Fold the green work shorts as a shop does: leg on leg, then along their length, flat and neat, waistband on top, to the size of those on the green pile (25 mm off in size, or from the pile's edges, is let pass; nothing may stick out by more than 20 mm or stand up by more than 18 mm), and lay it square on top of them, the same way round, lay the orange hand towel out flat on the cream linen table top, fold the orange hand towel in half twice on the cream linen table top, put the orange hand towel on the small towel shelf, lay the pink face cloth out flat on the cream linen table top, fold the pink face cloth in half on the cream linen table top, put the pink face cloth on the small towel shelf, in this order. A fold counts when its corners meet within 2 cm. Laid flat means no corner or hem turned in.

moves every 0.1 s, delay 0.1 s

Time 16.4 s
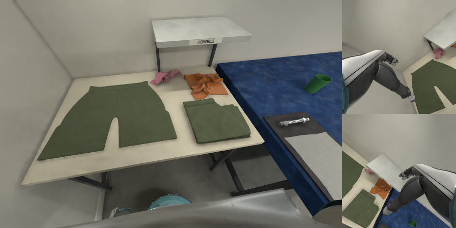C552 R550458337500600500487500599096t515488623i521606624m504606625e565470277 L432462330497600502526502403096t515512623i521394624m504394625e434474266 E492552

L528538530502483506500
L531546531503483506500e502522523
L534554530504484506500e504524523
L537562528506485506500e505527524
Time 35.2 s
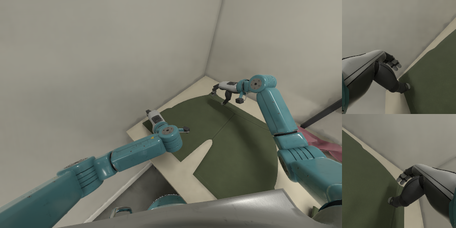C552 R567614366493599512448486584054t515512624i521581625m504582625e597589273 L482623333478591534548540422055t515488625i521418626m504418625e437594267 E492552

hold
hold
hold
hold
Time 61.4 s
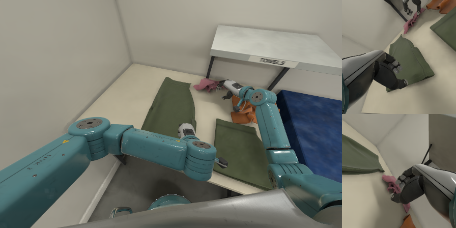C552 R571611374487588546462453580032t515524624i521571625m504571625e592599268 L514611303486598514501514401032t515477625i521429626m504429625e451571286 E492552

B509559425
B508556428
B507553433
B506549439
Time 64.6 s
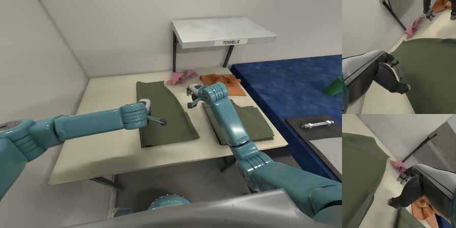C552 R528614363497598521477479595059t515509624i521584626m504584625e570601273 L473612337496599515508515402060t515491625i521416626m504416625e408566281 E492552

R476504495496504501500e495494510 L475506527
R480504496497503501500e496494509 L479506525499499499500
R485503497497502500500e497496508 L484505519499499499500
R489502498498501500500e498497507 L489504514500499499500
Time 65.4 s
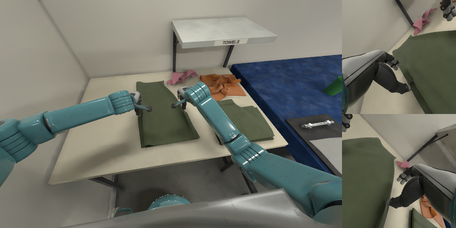C552 R517616361498599514483486598059t515509624i521584626m504584625e567597278 L461615351498599514511514402060t515491625i521416626m504416625e403563280 E492552

hold
hold
R499502501499500500500 L500502502499500500500
R498504502498500500500e503496505 L501505504
R497507503497500500500e504494508 L502507506498499499500
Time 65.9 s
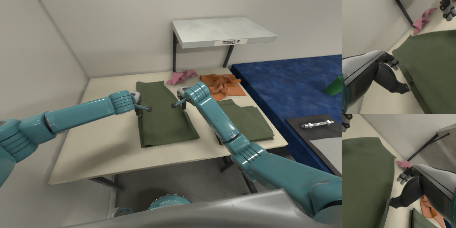C552 R516617361498599513484487598059t515509624i521584626m504584625e566597279 L461616351498599513511513402060t515491625i521416626m504416625e403563280 E492552

R497509504497501499500e502494508 L502509507497499499500
R496511504496501499500e499495508 L501511509496499500500
R496511504496501500500e499494508 L501513509496498500500
R496512504496501500500e499494507 L502514508496498499500
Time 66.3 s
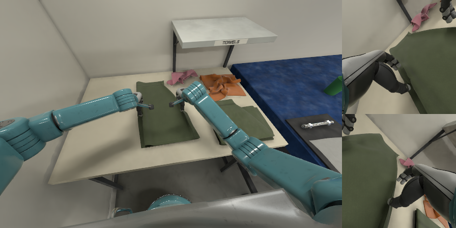C552 R515621362499600508484492598059t515509624i521584626m504584625e567595282 L462620354499600508513508401060t515491625i521416626m504416625e407564281 E492552

R498512504496501499500e499494507 L502514506496499499500
R497513503496500499500e499495506 L501514505496499500500
R497513503497500500500e500495506 L501515505497500499500
R498513502498500500500e501496504 L501514503498500499500
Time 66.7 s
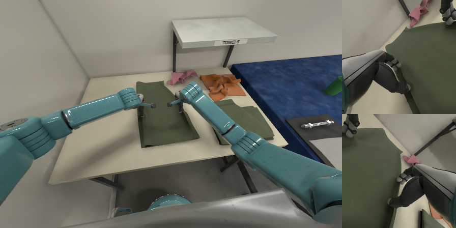C552 R513626364500600502485498599059t515509624i521584626m504584625e566592285 L463626357499600502515502401060t515491625i521416626m504416625e411566283 E492552

R500511502498500500500e501497503 L501512501498500500500
R500509501e501499502 L500510501
R500507500 L500508501
R499504500 L500504500
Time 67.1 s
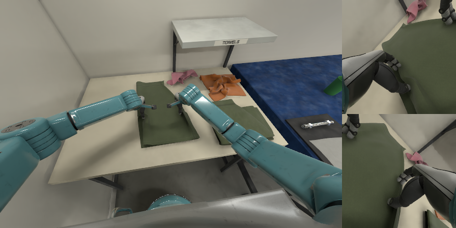C552 R513631364500600500485500599059t515509624i521584625m504584625e567591287 L463631357500600500515500401060t515491625i521416626m504416625e414567283 E492552

hold
Rm500501500
hold
Rt500504500i500498500m500498500 Lt500498500i500502500m500503500
R500503500t500506500i500495500m500495500 L500503499t500496500i500505500m500505500
hold
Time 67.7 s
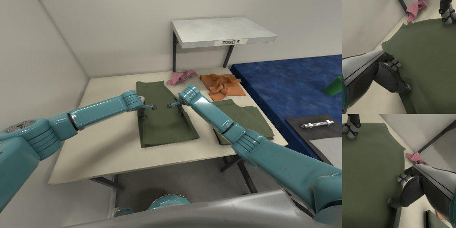C552 R513631364500600500485500599058t515510624i521583625m504583625e566591287 L463631357500600500515500401059t515490625i521416626m504416625e414568283 E492552

Rt500501500i500499500m500500501 L500503499t500496500i500505500m500505500
Rt501516498i500490499m500496499 L500503500t500496500
Rt502530494i500481497m500491498
Rt503536491i500477495m500488497 Lt501487498i499509499m500505499
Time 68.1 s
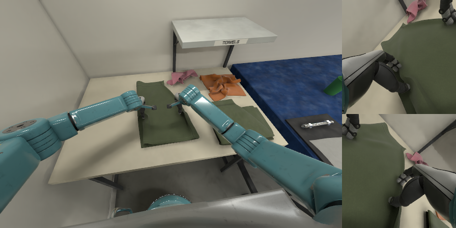C552 R513631365500600500485500599045t515518624i521577625m504579625e566591287 L463631358500600500515500401054t515489625i521419626m504420625e414568284 E492552

Rt502522495i500485497m500489499 Lt502473495i499518497m501509498
Rt500506499i500494499m500492500 Lt504461489i499526494m501515497
R500501500t499495503i500500501 Lt503465488i500524493m501516496
Rt499492504i500501502m500497501 Lt502480493i500516496m500513498
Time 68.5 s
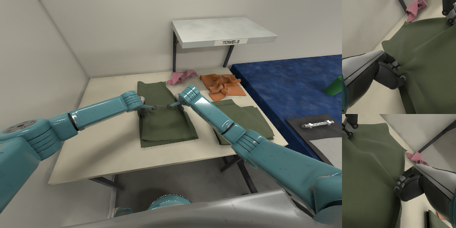C552 R513632364500600500485500599005t517543619i521560622m504567623e566591287 L463632357500600500515500401009t517460619i520439622m505431623e414568283 E492552

Rt499492504i500502502 Lt500495500i500508499
Rt499493503m500498501 Lt499501501i499505500m500503501
Lt499504502i500502500m500502501
Rt500496501 Lt499505503i500501501
Rm500498500 Lt499505502i500500501m500501501
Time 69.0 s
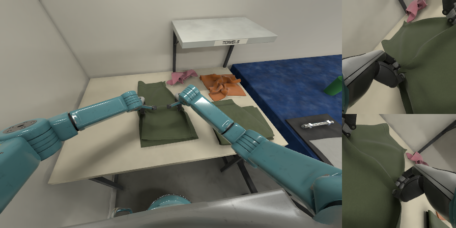C552 R513631365500600500485500599012t516535623i521561624m504565625e566591287 L463632357500600500515500401004t517460620i521441623m505439623e414568283 E492552

Rt500496501i500502501m500499500 Lt499505502i500499501m500499501
Rt500495501i500504501m500500501 Lt499508502i500495501m500497501
Rt500493501i500505501m500501500 Lt499510502i500493501m500495501
Rm500501500 Lt499509502i500493501m500495501
Rt499494501i500504501m500501500 Lt500508502i500493501m499495501
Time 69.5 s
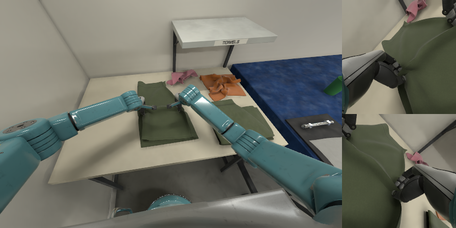C552 R513631365500600500485500599017t516532623i521563625m504565625e566591287 L463631357500600500515500401013t515467623i521439624m504437624e414568284 E492552

Rt499494501i501504501 Lt500507501
Rm500501501 Lt500506501i501495501m500497501
Lt500506501
Rt500495502i500503501 Lm500498501
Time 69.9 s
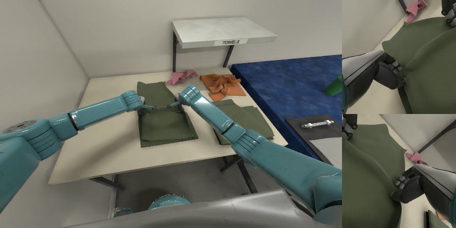C552 R513631365500600500485500599022t515528624i521566625m504566625e566591287 L463631357500600500515500401024t515472624i521434625m504434625e414568284 E492552

Rm500501500 Li500497501
Rt500496501 Lt501503501
hold
Lt501502501
Rt500491500i500507500m500506500 Lt501509500i500491500m500492500
Rt500485500i500514500m500513500 Lt501514499i500486500m500486500
Rt500484499i500515499m501514500 Lt501515499i500485500m500486500
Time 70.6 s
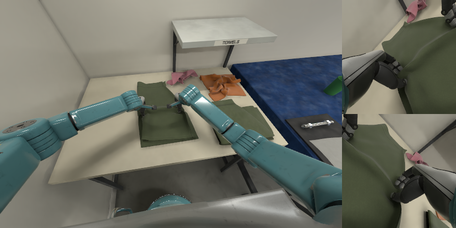C552 R513631365500600500485500599029t515524625i521569626m504569625e566591287 L463631357500600500515500401032t515476625i521429625m504430625e414568284 E492552

Rt500487499i500512499m501511500 Lt501512499i500489500m500489500
Rt500491499i500508499 Lt501508500
Rt500499500i500504500m500504500 Lt500500501i500497500
Rt501513500i500494500m499497500 Lt500486500i500507500m500503500
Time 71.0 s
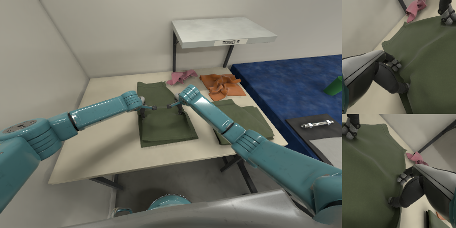C552 R513631364500600500485500599054t515512624i521582624m505580625e566591287 L463631357500600500515500401055t516489624i521419625m504419625e414568284 E492552

Rt502525497i500485499m499492499 Lt501472496i500516498m500509499
Rt503536491i499477496m500488498 Lt503461489i499524495m500514498
Rt503531491i499480496m500489498 Li499521495m500513498
Rt501515496i500489498m500492499 Lt501486496i500511498m500509499
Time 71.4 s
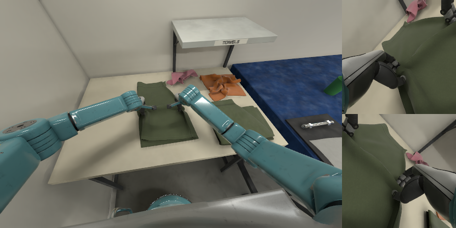C552 R513632364500600500485500599013t517539619i520564623m504571623e566591287 L463632357500600500515500401011t517459619i521437623m504429623e414568283 E492552

Rt499498502i500498501m500496501 Lt499503503i500502501
Rt498493504i500500501 Lt499507504i500500501m500501501
Rt498492504i500501501 Lt499507504i500500501
Rt499493503i501502501m500499501 Lt499507503i500499501
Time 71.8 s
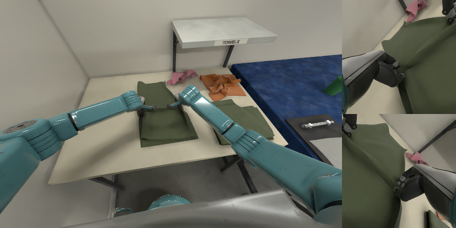C552 R513632364500600500485500599007t516541620i520561623m504567624e566591287 L463632357500600500515500401007t517459621i521438623m504435623e414568283 E492552

Rt499495502 Lt499505502m500500501
Rt499490502i500507502m500504501 Lt499510502i500493501m500495502
Rt499480503i500516502m500512501 Lt499521503i501484502m500487502
Rt500474502i500521501m500517501 Lt499527502i501478501m500481501
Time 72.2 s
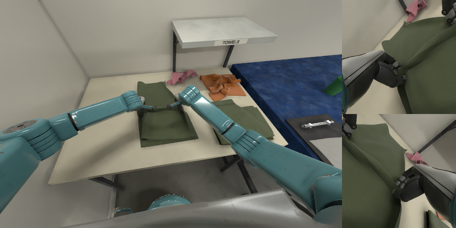C552 R513631365500600500485500599017t515534623i521565625m504568625e566591287 L463631357500600500515500401016t515466623i521436624m504433624e414568283 E492552

Rt500476501i500519501m500516501 Lt500525501i500480501m500482501
Rt500479500i500515500m500513500 Lt500520499i500484500m500486500
Rt500484499i500510500m500509500 Lt501515498i500489499m500490499
Rt500487499i501508499m500507500 Li500492499m500492500
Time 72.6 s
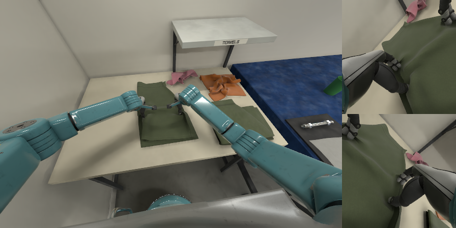C552 R513631365500600500485500599059t515510625i521584626m504585625e566591287 L463631357500600500515500401062t515492624i521415626m504415625e414568284 E492552

hold
Rt500505500i500499500m500500501 Lt500494501i500503501m500501501
Rt501519500i500491500m500495500 Lt500481501i500513500m500506500
Rt502531497i499483499m500491499 Lt501469498i500521499m500510499
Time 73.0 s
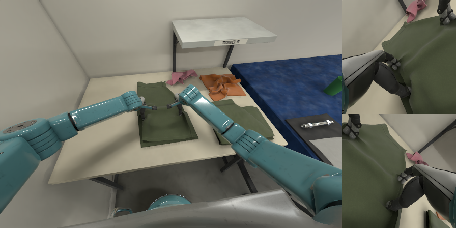C552 R513631364500600500485500599067t515504624i521588625m504587625e566591287 L463631357500600500515500401068t515495624i521411625m504413625e414568284 E492552

Rt502533495i499480499m500489499 Lt502469496i499522498m500512499
Rt501521496i500486499m500490499 Lt501480496m500512499
Rt500507499m500491500 Lt500494499i500508499m500510500
Rt499499501m500493500 Lm500508500
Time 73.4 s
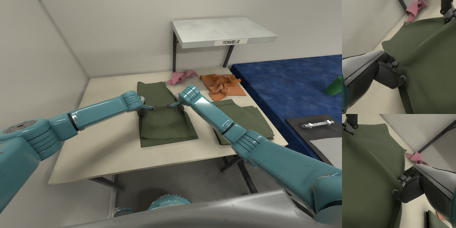C552 R513631365500600500485500599021t517536620i521570625m504575624e566591287 L463631357500600500515500401020t516464621i520433624m504426624e414568283 E492552

Rt499496502m500495500 Lt500504501
R500499499500500500500t499494502i500500501 L500498499500500500500t499505502i500501501m500503501
R501491498501500500500m500498501 L500490498501500500500t499506502i500500501m500502501
R501482497502500500500t500495502 L499482497503500500500
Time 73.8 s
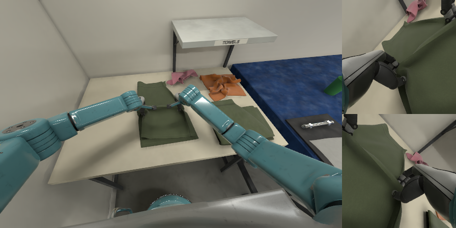C552 R513631364500600501485499599022t516532622i521569625m504570624e567591287 L463631357500600500515500401020t516468623i521434625m504432625e414568283 E492552

R502476496504500501500t500497501 L499476496504500500500t500507502i500496501m500498501
R505476491504500501500t500490501i500505500m500505500 L499477490503500501500t500511501i500491500m500492500
R509481482502500500500t500486501i500510500m500511500 L501481482502501501500t500516500i500486500m500487500
R512486472501500500500t500482500i500515500m500515500 L502486472t500516500i500485500m500485500
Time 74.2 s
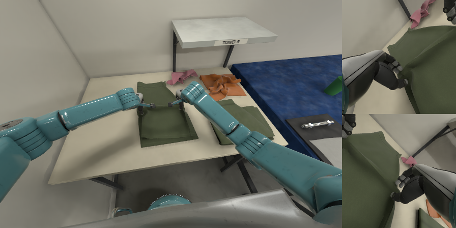C552 R515621361499600506485494599031t515524624i521571625m504571625e570592286 L463621354499600505514505401035t515478625i521428625m504428625e410565282 E492552

R515490463t500487500 L503490463501502500500e482498490
R517493458500500500500 L504493459e483499489
R517496457 L504496459500501500500i500498500e486502489
R516499459 L503500461499501500500e489504489
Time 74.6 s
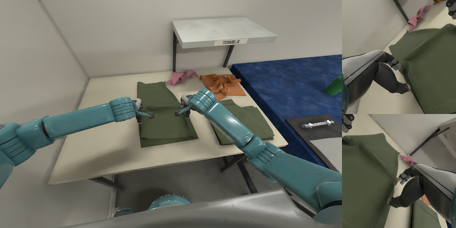C552 R521617345499600507485493599059t515509624i521584625m504584625e579596278 L464617338499600507512507401061t515491625i521416625m504415625e402565278 E492552

R515502462 L503502463
R514504464 L502504464498500500500
R512506467 L502506467
R510506472498500499500e516500483 L502506473
